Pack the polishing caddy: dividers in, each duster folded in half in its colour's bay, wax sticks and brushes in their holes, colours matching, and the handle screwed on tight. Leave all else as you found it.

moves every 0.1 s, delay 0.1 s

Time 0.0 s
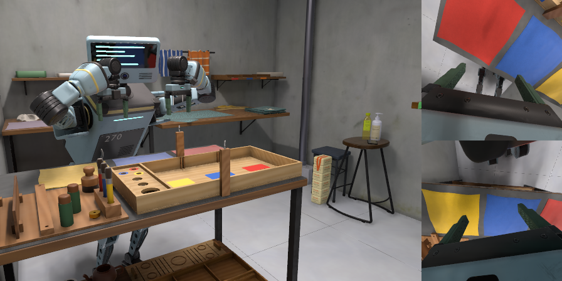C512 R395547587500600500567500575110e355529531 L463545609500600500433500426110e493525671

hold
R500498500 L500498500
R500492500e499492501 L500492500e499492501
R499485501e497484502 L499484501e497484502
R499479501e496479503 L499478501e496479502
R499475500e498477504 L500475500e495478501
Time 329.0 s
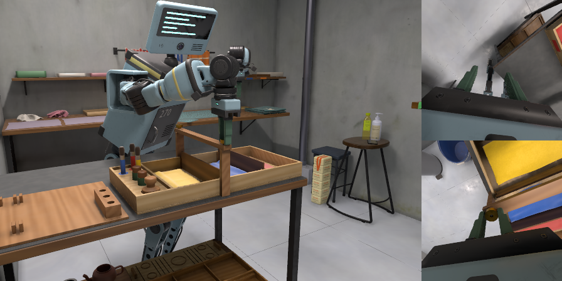C512 R510551480501600500465500594027e444519514 L532531654499600500459500409060e541497728

hold
hold
R499498500
hold
R500497500
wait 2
R500497500500501500518
hold
R499498501
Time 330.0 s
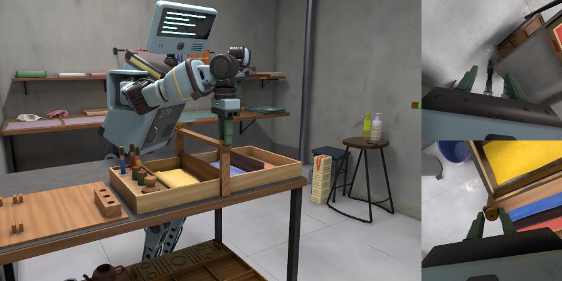C512 R509550480501600500466500594041e444518514 L532531654500600500459500409060e541497728

hold
R500501500
hold
hold
hold
R499489500500498500505
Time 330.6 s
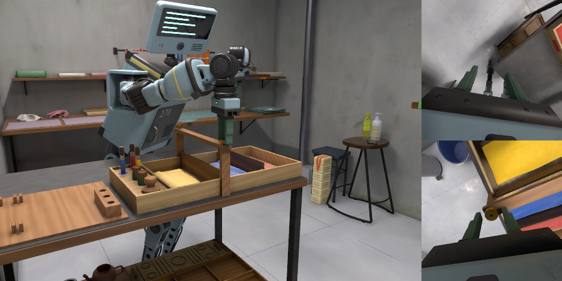C512 R509550480500600500466500594045e444518514 L532531654499600500459500409060e541497728

R497478501500495500507
R492469503499491500500e494480498
R486467505498487499500e482478495
R477474508496484498500e467485490
R470487510495483498505e457495489
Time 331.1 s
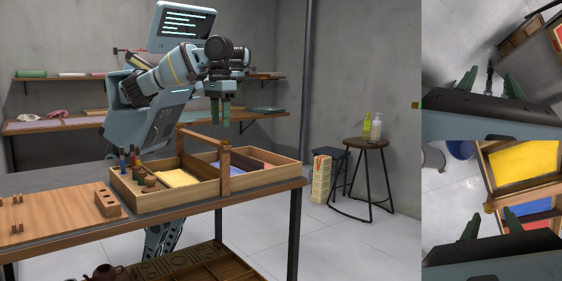C512 R505536482502600498451503587052e441511513 L532531654500600500459500409060e541497728

R467495510495483499500
R468495510495483499500
R469497509495483499500
R469496509495483499505
R469496509494483500500
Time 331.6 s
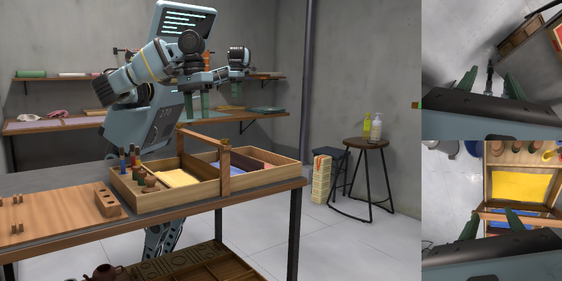C512 R487533487507599488426513566061e418511509 L532531654499600500459500409060e541497728

R469496509494483500500
R469496510494483500500
R469496510494483500505
R469496509494483501500
R469496509493484502500
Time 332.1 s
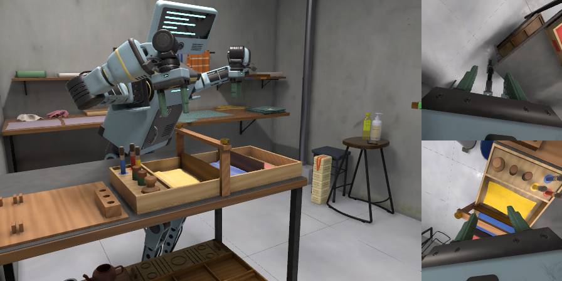C512 R470530492513597479409520537067e397514510 L532531654499600500459500409060e541497728

R469496510493484502500
R469496510493484502505
R469495510493484502500
R469495509493484502500
R469495509492484502500e469508516
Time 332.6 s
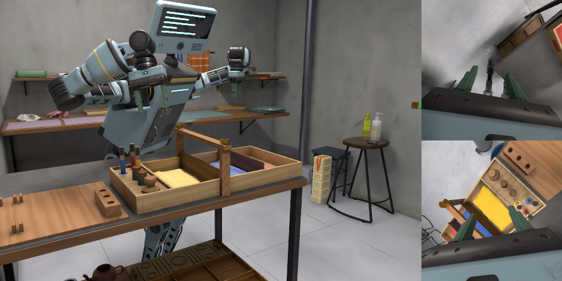C512 R453528497518594470402520504072e379515516 L532531654499600500459500409060e541497728

R469495510492484503505e471509518
R469495510492484504500e469505521
R468495510492485504503e466500526
R468494510492485503500e463497532
R469495510492485504500e463495536
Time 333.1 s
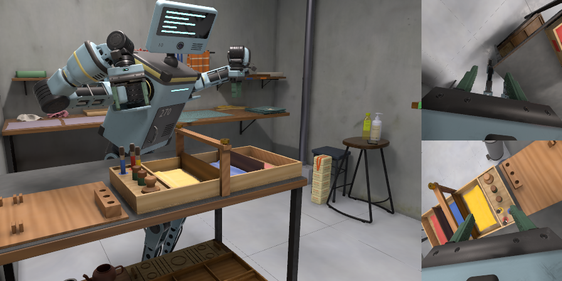C512 R435525502523589461405512472080e360518527 L532531654500600500459500409060e541496728

R475496508493488504500e471494532
R483497505495492503500e480494525
R491499502498496501500e489496515
hold
hold
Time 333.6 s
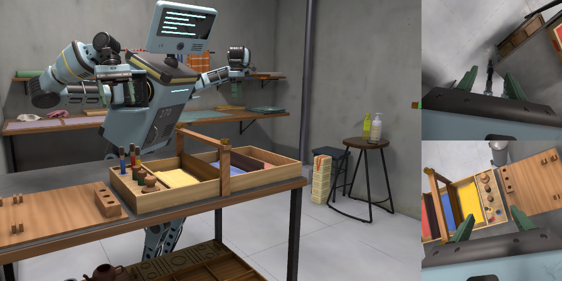C512 R425523505526586457410504456080e346516542 L532531654500600500459500409060e541497728

hold
hold
hold
hold
hold
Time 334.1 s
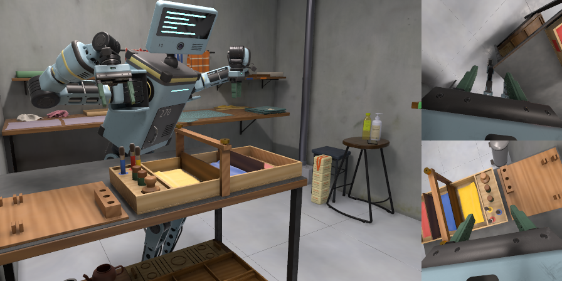C512 R425523505526587457410505456080e346515542 L532531654499600500459500409060e541497728

hold
hold
hold
hold
hold
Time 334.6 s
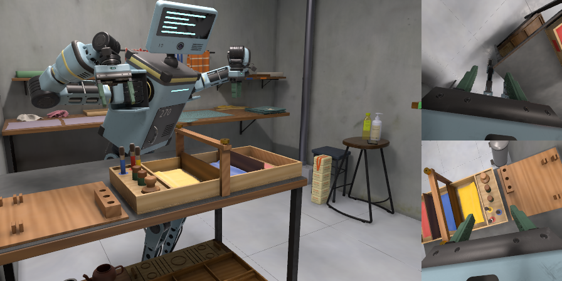C512 R425523505526587457410505456080e346515542 L532531654499600500459500409060e541497728

done
